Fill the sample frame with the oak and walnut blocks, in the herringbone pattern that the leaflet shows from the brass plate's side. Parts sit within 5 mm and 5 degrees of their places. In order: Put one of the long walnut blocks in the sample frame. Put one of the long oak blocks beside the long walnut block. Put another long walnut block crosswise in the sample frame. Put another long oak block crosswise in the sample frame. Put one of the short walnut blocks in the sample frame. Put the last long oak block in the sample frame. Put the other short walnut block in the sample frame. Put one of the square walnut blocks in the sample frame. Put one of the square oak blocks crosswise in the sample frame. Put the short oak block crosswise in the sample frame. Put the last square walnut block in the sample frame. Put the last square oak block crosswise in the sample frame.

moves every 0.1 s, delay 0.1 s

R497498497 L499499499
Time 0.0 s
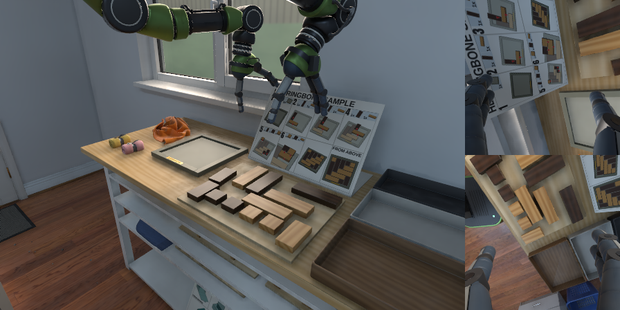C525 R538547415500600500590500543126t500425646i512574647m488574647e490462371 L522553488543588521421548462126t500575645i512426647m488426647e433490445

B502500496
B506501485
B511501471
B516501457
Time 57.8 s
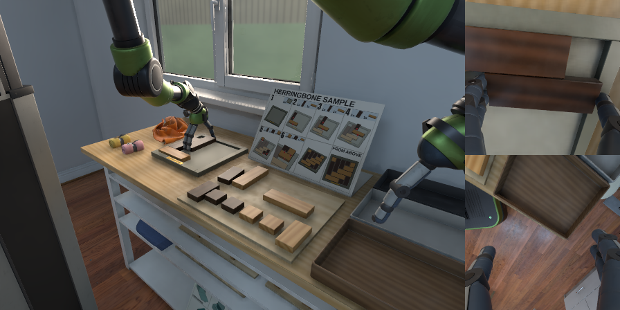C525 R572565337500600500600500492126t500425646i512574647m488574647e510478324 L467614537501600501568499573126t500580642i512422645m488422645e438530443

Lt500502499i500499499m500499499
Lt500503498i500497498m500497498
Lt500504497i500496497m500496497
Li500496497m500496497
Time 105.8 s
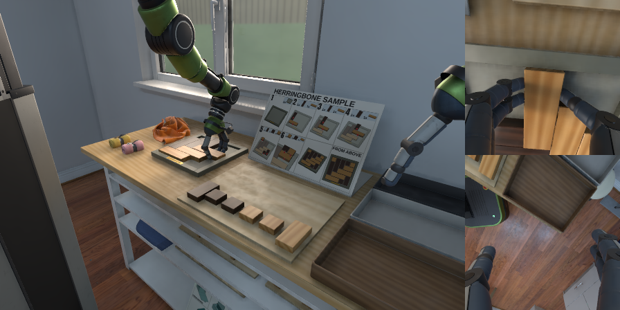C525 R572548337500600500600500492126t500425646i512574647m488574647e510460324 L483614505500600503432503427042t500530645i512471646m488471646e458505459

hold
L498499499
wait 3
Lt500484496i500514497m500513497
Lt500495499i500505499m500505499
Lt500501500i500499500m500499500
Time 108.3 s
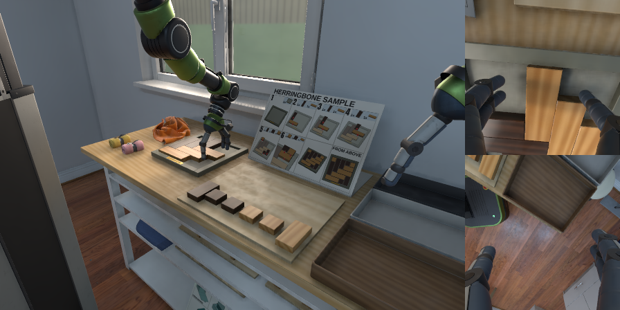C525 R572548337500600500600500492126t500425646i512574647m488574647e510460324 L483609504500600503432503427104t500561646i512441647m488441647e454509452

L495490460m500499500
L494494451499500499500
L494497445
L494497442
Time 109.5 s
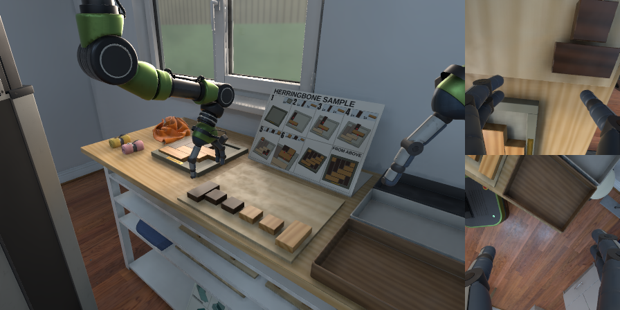C525 R572548337500600500600500492126t500425646i512574647m488574647e510461324 L478605455502600503433503426105t500561646i512440647m488440647e427516415

L494502461
L496506471
L497509480
L498511489
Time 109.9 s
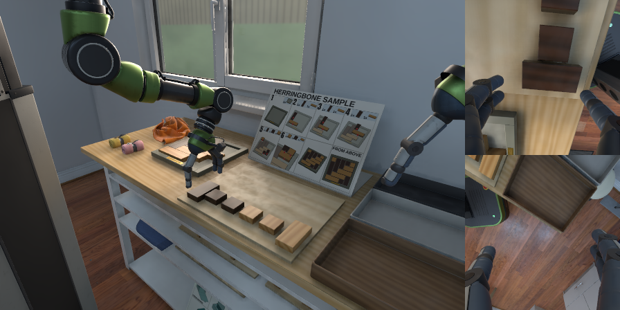C525 R572548337500600500600500492126t500425646i512574647m488574647e510461324 L477605444501600501433501426105t500561646i512440647m488440647e422515413

L498509495
hold
L499502499
hold
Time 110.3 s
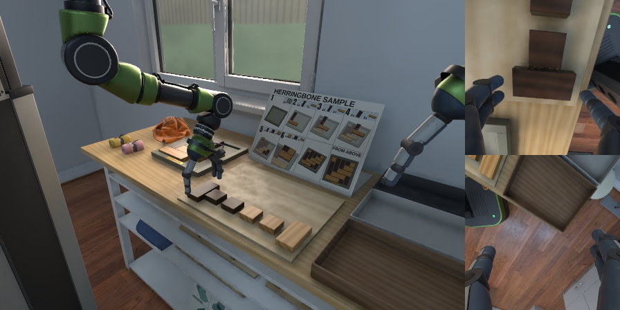C525 R572548337500600500600500492126t500425646i512574647m488574647e510461324 L477609442501600501433501426105t500561646i512440647m488440647e422515413

hold
L499501499
L499502499t500496501i500504501m500504501
L499504499t500499500i500501500m500501500
L499505499t500495501i500505501m500505501
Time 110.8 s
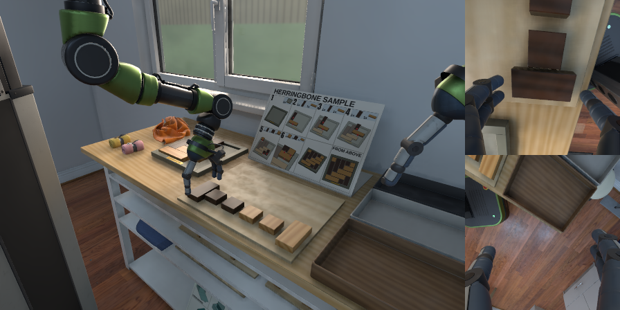C525 R572548337500600500600500492126t500425646i512574647m488574647e510461324 L477609442501600500433501426104t500561646i512441647m488440647e422515414

L499507499t500489501i500509501m500509501
L499509499t500501499i500499499m500499499
L499509499i500496499m500496499
L499508499
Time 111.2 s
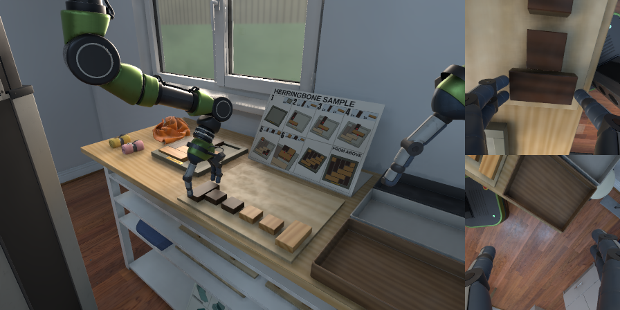C525 R572548337500600500600500492126t500425646i512574647m488574647e510461324 L477612441501600500433501426094t500556646i512445647m488445647e423515414

L500506500
L500504500
hold
hold
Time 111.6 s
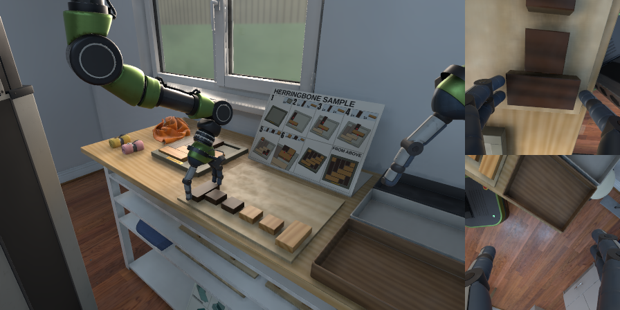C525 R572548337500600500600500492126t500425646i512574647m488574647e510461324 L477614441501600500433501426101t500560645i512442647m488441647e424516415

hold
Lt500495500i500504500m500504500
Li500505500m500505500
Lt500495500i500505500m500505500
Lt500495500i500505500m500505500
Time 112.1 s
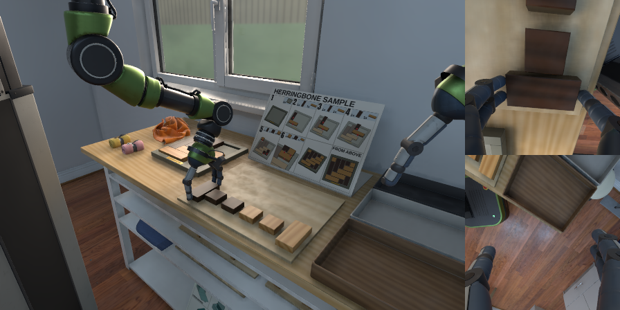C525 R572548337500600500600500492126t500425646i512574647m488574647e510461324 L477614441501600500433501426095t500556645i512444647m488444646e424516415

Lt500499500i500501500m500501500
Lt500495501i500504501m500504501
Lt500490501i500507501m500507501
Lt500487501i500510501m500510501
hold
Lt500488500
hold
Li500510500
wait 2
L499498499
L499496499
L499491500
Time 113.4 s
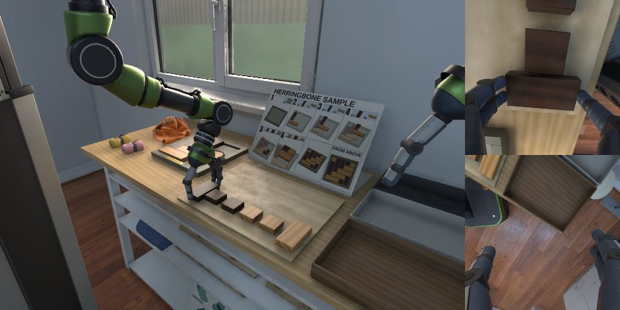C525 R572548337500600500600500492126t500425646i512574647m488574647e510461324 L477614441501600500433501426091t500554645i512446646m488446647e424516415

L499486500
L498481503
L498479508
L496482518
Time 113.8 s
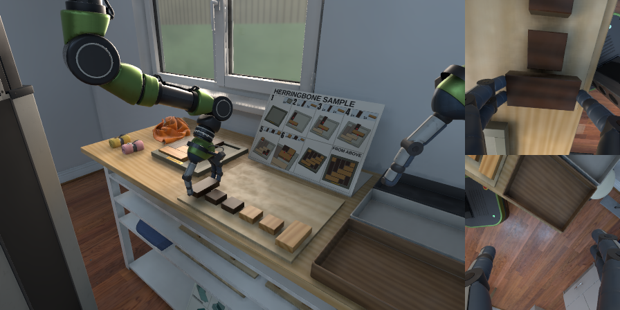C525 R572548337500600500600500492126t500425646i512574647m488574647e510461324 L477609442501600500433501426091t500554645i512446646m488446647e422515414

L496488529
L495493541501500500500
L495497548
L494499553502500499500
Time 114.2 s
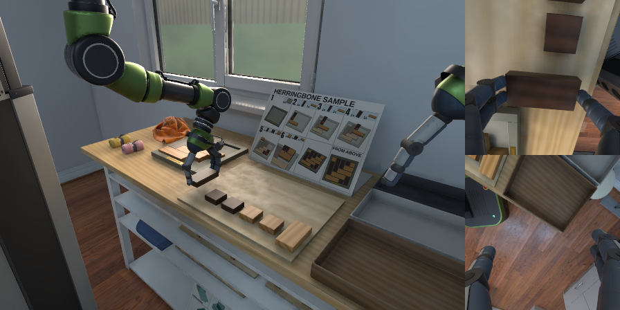C525 R572548337500600500600500492126t500425646i512574647m488574647e510461324 L476606451501600500433501426091t500554645i512446646m488446647e425516414

L494500555
L493500555502500499500
L493499554
L494499551
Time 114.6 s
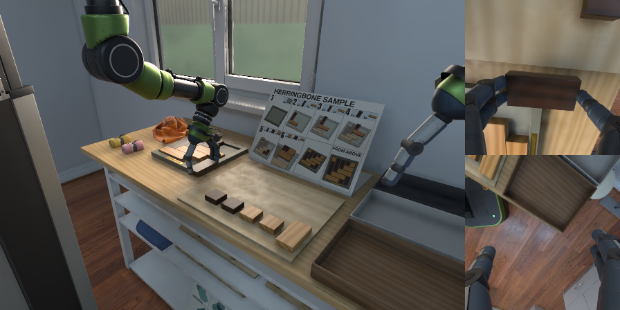C525 R572548337500600500600500492126t500425646i512574647m488574647e510461324 L474606469503600502433503426091t500554645i512446646m488446647e432516419

L495498546
L496498540501500500500
L496498534
L496500527
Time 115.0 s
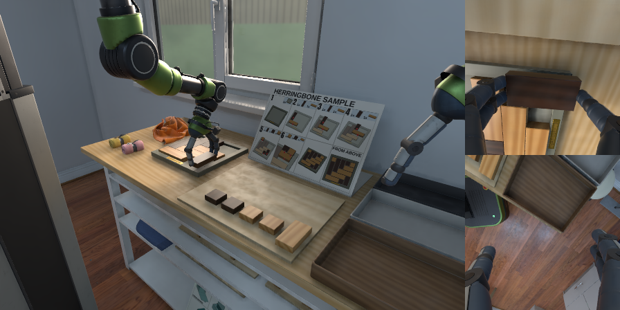C525 R572548337500600500600500492126t500425646i512574647m488574647e510461324 L473606483503600502433504426091t500554645i512446646m488446647e439516428

L497501520501500500500
L498503513
L499503506
L499502502
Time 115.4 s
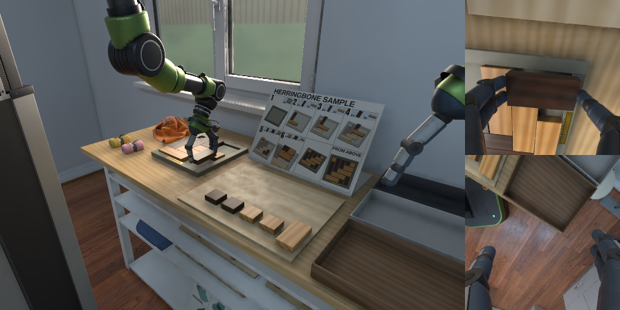C525 R572548337500600500600500492126t500425646i512574647m488574647e510461324 L473607490503600503433504426091t500554645i512446646m488446647e442515434

hold
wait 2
L498500499501501500500
L498501499
L498503498
